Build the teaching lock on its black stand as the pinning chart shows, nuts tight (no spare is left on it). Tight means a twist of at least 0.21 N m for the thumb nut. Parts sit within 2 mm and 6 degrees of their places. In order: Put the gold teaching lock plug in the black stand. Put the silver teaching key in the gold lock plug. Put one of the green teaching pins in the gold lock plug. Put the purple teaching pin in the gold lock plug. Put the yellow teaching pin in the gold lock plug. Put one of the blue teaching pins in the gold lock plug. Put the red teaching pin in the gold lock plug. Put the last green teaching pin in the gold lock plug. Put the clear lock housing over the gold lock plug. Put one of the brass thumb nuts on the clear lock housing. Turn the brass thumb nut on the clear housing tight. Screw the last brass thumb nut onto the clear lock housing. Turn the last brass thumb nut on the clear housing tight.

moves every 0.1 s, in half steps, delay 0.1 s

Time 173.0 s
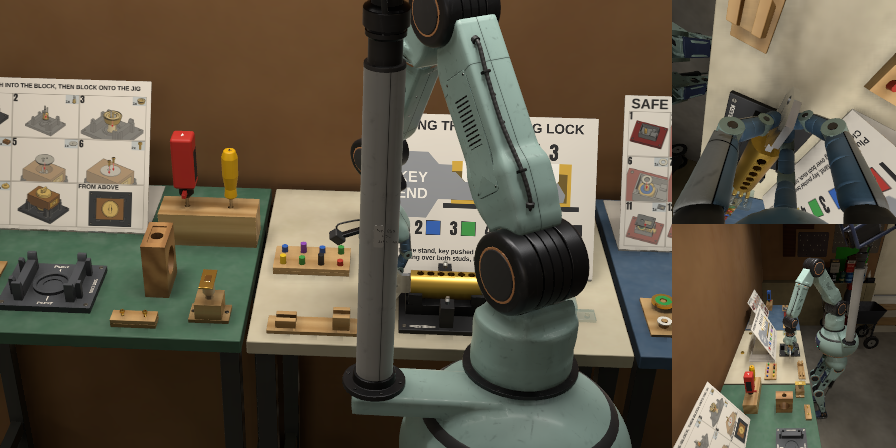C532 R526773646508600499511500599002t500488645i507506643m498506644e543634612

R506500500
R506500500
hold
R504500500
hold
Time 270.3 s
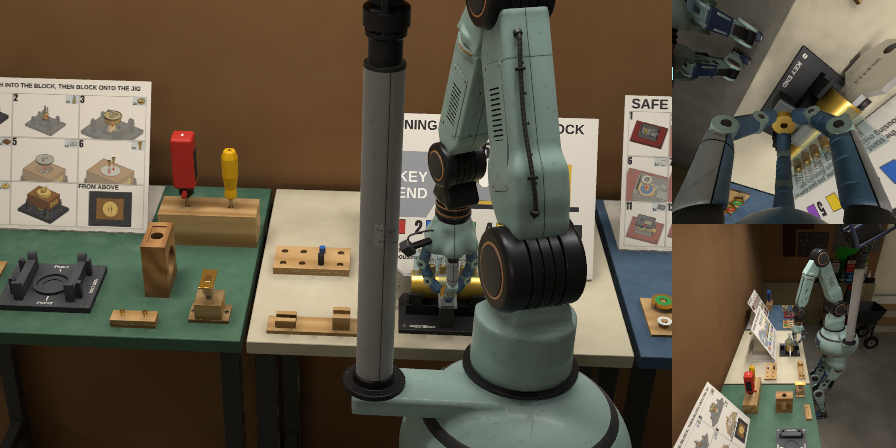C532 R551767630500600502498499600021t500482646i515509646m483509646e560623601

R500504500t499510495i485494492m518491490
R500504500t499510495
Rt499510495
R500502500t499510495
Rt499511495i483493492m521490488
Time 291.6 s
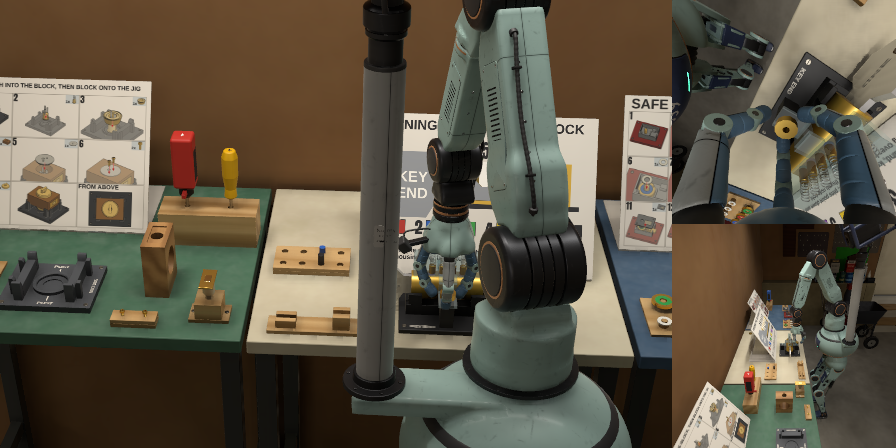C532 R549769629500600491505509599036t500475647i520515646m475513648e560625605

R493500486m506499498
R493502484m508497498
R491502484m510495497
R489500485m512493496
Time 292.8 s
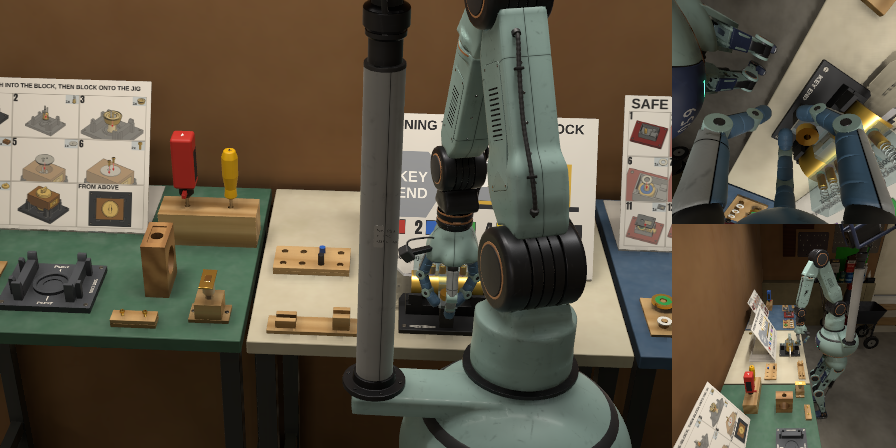C532 R551769622499600491505509599029t500475647i521512646m486510644e560624602

R511500515m494502502
R503500516
R497500514
R495500514
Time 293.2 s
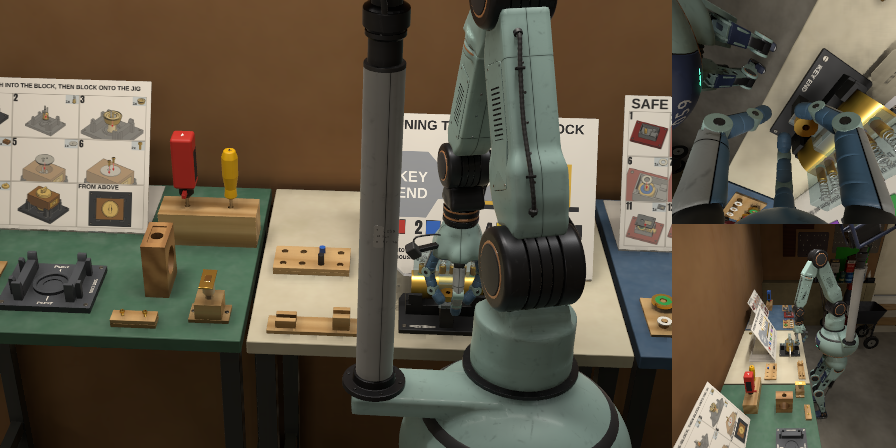C532 R553769625499600491505510599034t500475647i523509646m479512646e561624603

R497500516
R501500518i498505501
R501500518
R493500512
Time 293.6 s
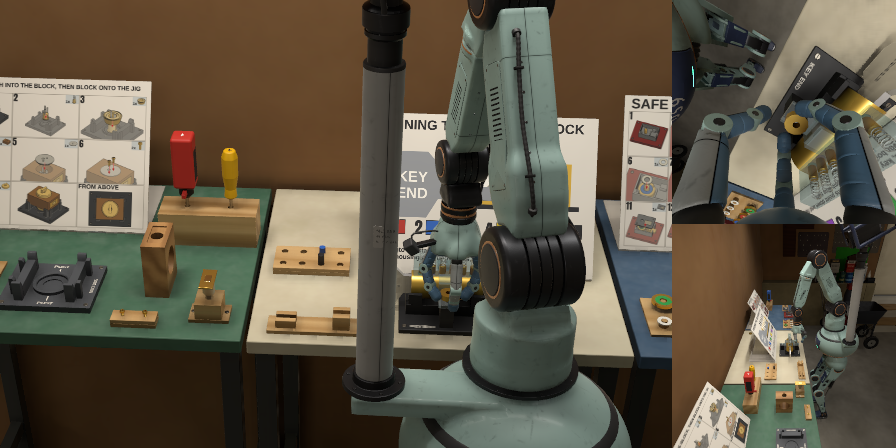C532 R553769628500600491505509599035t500475647i526508647m479512647e561625604

R484500509i494505499
R488500505i493505499
Ri498501499
Ri500499500
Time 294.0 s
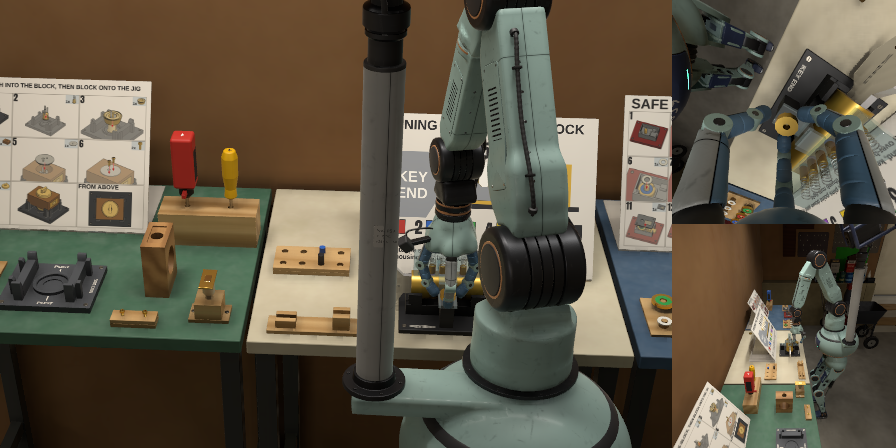C532 R551769629500600491505509599034t500475647i520515647m479512647e560625605

Ri502497500
R498500498
R490498497
R482498493
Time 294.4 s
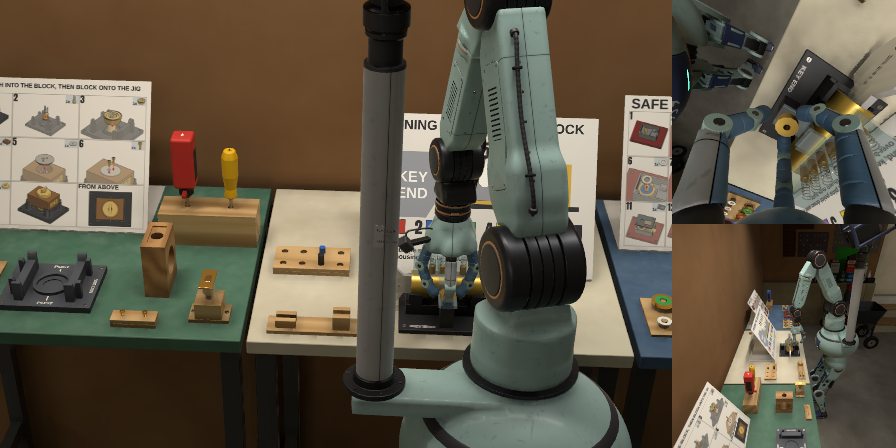C532 R550769629500600491505509599034t500475647i521512647m478513647e560625605

R484500493
R490500493m506498499
R493500490m509496498
R495502488m512494497
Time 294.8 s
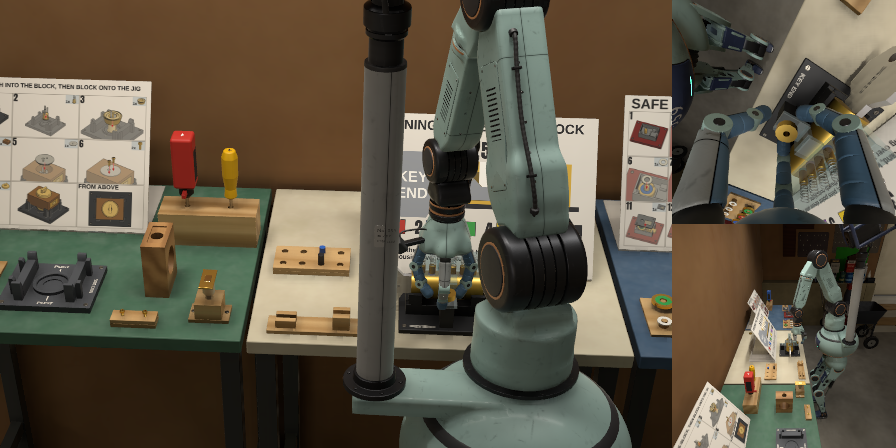C532 R548768628500600491505509599040t500475647i521512647m470517649e559625604

R493502488m514492496
R491500488m515491495
R489500489m518491495
R487502491m520492494
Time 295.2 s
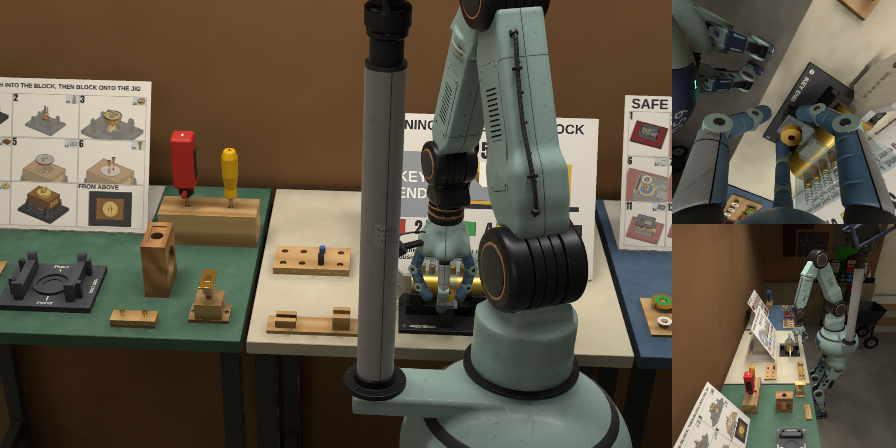C532 R547768626500600491505509599040t500475647i521512647m469514649e558624603

R488500497m521493493
R486498501m517496494
R488498501m510501496
R490500499m498505502
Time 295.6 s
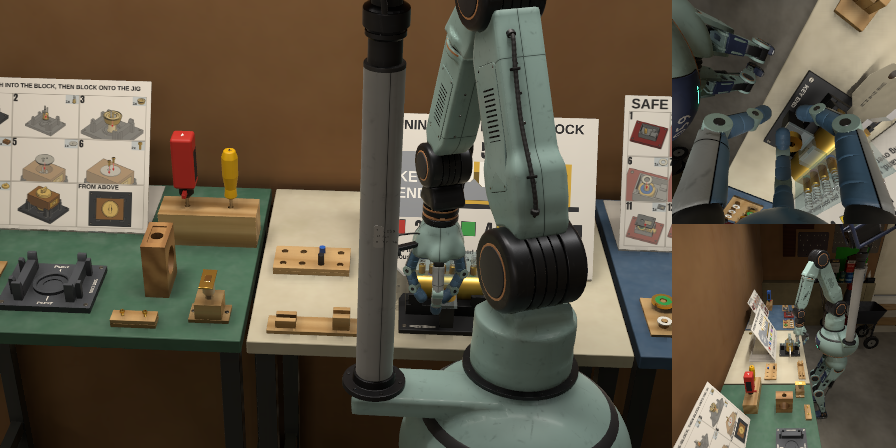C532 R545768625500600491505509599026t500475647i521512647m489506642e557624602

R490500501m491506504
R490500503m489506505
R490500507m489506505
R492502508m490507504
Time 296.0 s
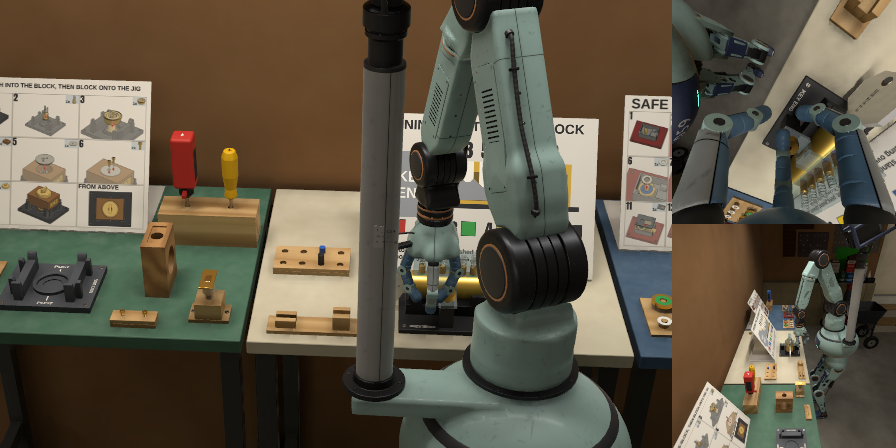C532 R543768625500600491505509599029t500475647i521512647m484507644e556624602

R495502512m490509504
R497502514m491510504
R499502514m490512504
R501502512m489513504
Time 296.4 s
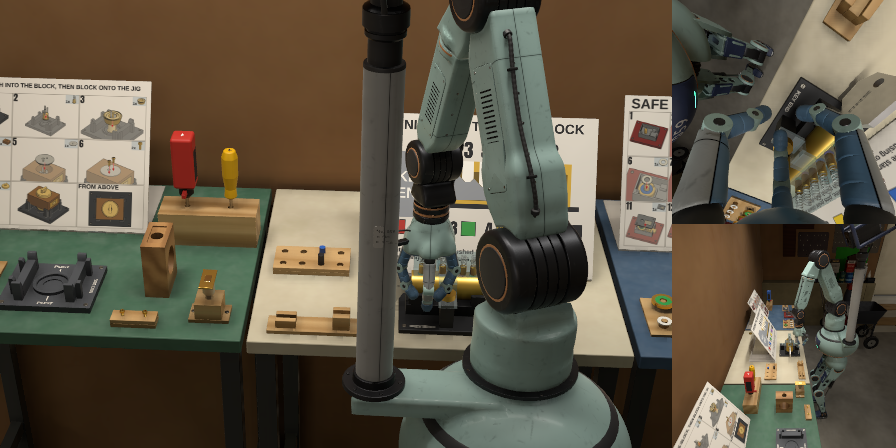C532 R541768626500600491505509599030t500475647i521512647m482506645e555625603

Rm488514505
R502504506m487515505
Rm486514505
Rm485513505
